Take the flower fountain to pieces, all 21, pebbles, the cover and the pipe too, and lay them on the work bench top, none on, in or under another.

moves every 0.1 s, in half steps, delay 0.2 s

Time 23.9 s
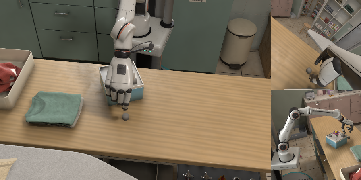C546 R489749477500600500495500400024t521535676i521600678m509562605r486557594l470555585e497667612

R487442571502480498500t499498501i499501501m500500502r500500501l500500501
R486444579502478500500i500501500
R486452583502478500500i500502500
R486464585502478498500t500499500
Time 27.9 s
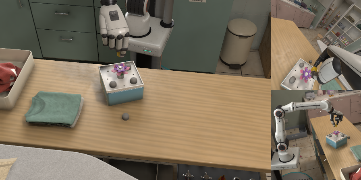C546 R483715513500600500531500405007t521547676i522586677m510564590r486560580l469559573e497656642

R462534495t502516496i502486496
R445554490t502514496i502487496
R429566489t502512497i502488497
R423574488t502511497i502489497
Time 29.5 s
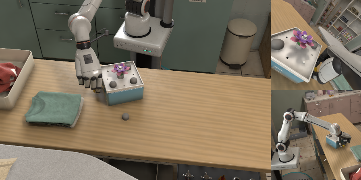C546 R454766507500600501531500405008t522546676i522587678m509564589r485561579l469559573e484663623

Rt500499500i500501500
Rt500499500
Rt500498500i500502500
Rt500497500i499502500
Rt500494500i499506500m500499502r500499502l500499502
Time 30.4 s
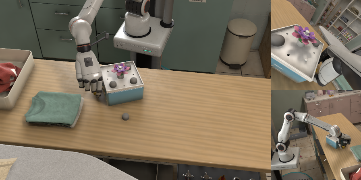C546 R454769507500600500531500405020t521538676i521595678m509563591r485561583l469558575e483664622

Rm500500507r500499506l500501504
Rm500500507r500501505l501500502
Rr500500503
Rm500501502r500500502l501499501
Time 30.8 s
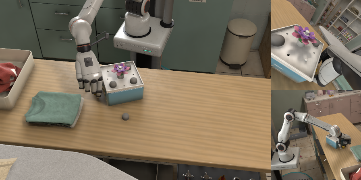C546 R454769507500600500531500405021t521537676i522597678m509561602r486557591l469557582e483664622

R500494502t500497501i500502500r500500501l500499501
R500476502t500491501i500508500l500499501
R502454502t500491500i500508500
R506428502
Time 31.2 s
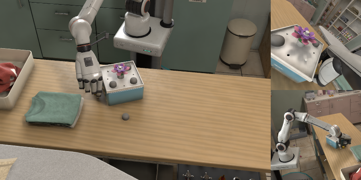C546 R454768507500600500531500405023t521535677i522598678m509562605r486557594l469556584e483664622

R512412503
R514406505
R516416505
R522438506
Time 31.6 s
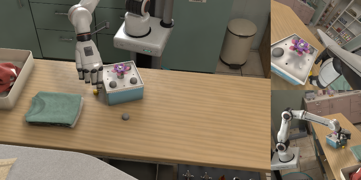C546 R456752508500600500531500405034t521528676i522605678m509562605r486557594l469555584e486661626

R532454506
R549456512500502498500
R569446515
R573450517500502500500
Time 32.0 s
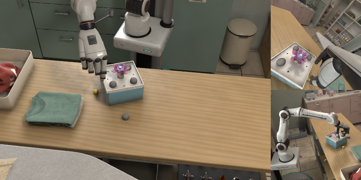C546 R461740509500600500531500405035t521528676i522605678m509562605r486557594l469555584e489659631

R569464515
R565474515
R557480514
R535488509
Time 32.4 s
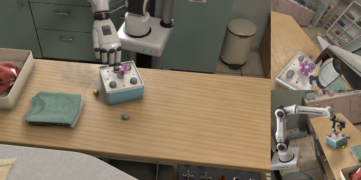C546 R477730512500600500529500404035t521528676i522605678m509562605r486557594l469555584e495657639

hold
R500500502
hold
hold
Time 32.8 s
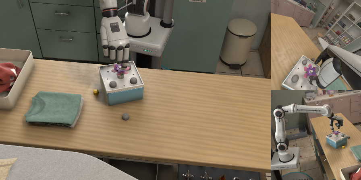C546 R483728513500600500529500404035t521528676i522605678m509562605r486557594l469555584e498656643

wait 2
R500522502500502500500
R500542504t500503500i500496500
R500544504t500505500i500494500
R500528502t500505500i500494500
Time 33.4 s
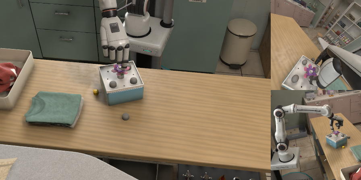C546 R483730513500600500529500404035t521528676i522605678m509562605r486557594l469555584e497656642

R500516502t500504500i499494500
Rt500504500i499494499
R500502502t500502500i500496499r500500499
Rt501506499i501493498m500500497r500500497l501501498
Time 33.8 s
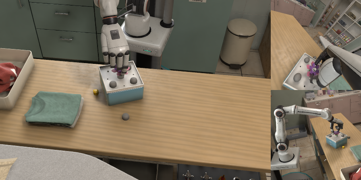C546 R483737513500600500528500404027t521532676i521599678m509562605r486557594l469555584e497656642

R500502502t501509498i502491498m500499495r500500496l501501496
R500502504r500500496
R500502504t501510498i501490498m500500495r500500496l501501496
Rm500500495r500500496l501501497
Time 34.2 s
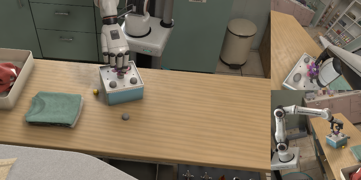C546 R483737513500600500528500404025t521533676i521597678m509562602r486557591l470556582e497656642

Rr500501496l501501497
R500500502t501508499m500500496r500501496l500501497
R500496502m500500496r500501496l500501497
R500472502
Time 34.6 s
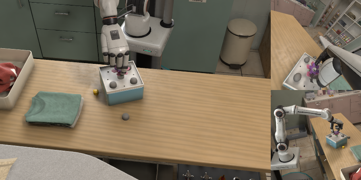C546 R483738513500600500528500404023t521535676i521597678m509561596r486557586l470557578e497656642

R498446502m500501496r499501497l500501497
R492436495
R485446489t500509498m500502498r499502498
R475464478
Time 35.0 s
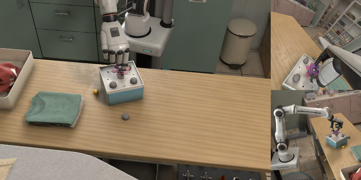C546 R483732513500600500528500404024t521534676i521596678m509562592r486558582l470558574e497656643

R466482470
R451516458m500501499r500502498l500500499
R440542448
R432556439
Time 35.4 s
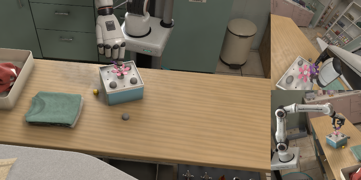C546 R478724509500600500528500404025t521534676i521596678m509564590r486560580l469559573e495657638

R432558439
R440556446
R451550458
R470552474
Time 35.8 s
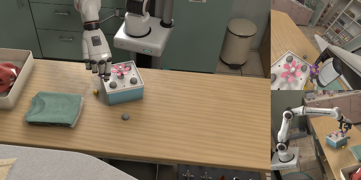C546 R465735496501600501529501404025t521534676i521596678m509564589r486561579l469559572e488663622

R483560489
R490578493
R488594493
R490586493
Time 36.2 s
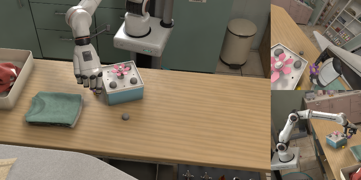C546 R457747489501600501529501404025t521534676i521596678m509564589r486561579l469559572e483668613

R492566495
R496546498
R498530500t500507499i501494499
R500514502t500502500i500498500
